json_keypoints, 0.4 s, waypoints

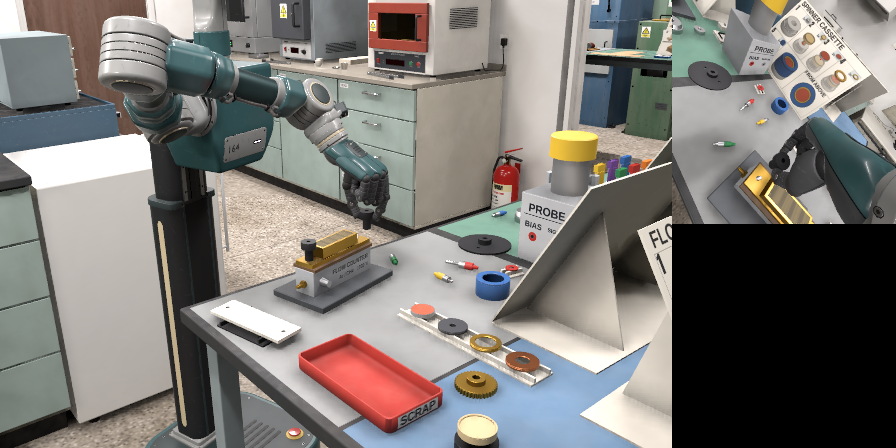R 474 -69 131, 0 0 -100, 98 17 0, 11, tips 15 29 124, 15 65 125, 7 45 63, -10 42 56, -22 42 51. Base. Camera 1084 -1032 524, -54 77 -34, 82 57 -2
{"arm": {"points": [473.8, -68.7, 251.3, 458.8, -71.5, 131.3, 489.6, -66.0, 131.3], "thumb": [15.1, 28.8, 124.1], "index": [15.4, 65.1, 125.2], "middle": [6.7, 45.1, 62.9], "ring": [-9.8, 41.8, 56.0], "little": [-22.0, 42.0, 50.8]}, "base": [0.0, 0.0, 0.000]}

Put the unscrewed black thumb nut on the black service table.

{"arm": {"points": [550.6, -72.5, 210.3, 541.1, -72.3, 90.2, 561.1, -72.5, 90.3], "thumb": [15.9, 41.7, 120.5], "index": [17.0, 51.6, 121.4], "middle": [6.7, 45.2, 62.9], "ring": [-9.8, 43.7, 55.2], "little": [-21.6, 42.1, 50.6]}}
